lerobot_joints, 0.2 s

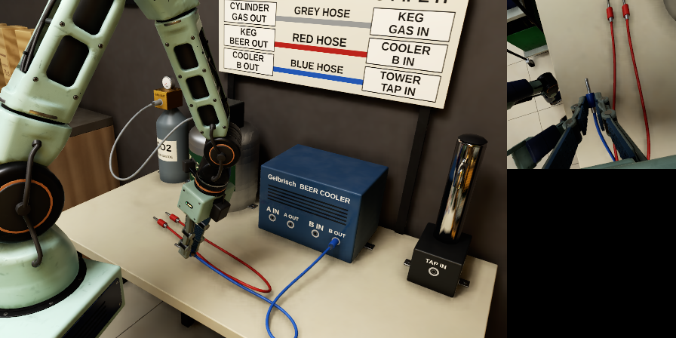R joints 32 25 -4 134 41 33 -142, 340 -109 836, 12 32 -94, 93 -36 0, 15. Torso joints 330. Base. Camera -338 -428 1358, 88 24 -41, 27 -96 3
{"j1.pos": 32.3, "j2.pos": 25.4, "j3.pos": -3.7, "j4.pos": 134.3, "j5.pos": 41.3, "j6.pos": 32.7, "j7.pos": -142.1, "grip.pos": 11, "t1.pos": 329.8, "forward.pos": 0.0, "left.pos": 0.0, "turn_left.pos": 0.0}

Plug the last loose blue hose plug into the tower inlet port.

{"j1.pos": 33.1, "j2.pos": 24.6, "j3.pos": -6.0, "j4.pos": 131.5, "j5.pos": 39.0, "j6.pos": 36.0, "j7.pos": -139.3, "grip.pos": 0, "t1.pos": 329.9, "forward.pos": 0.0, "left.pos": 0.1, "turn_left.pos": 0.0}
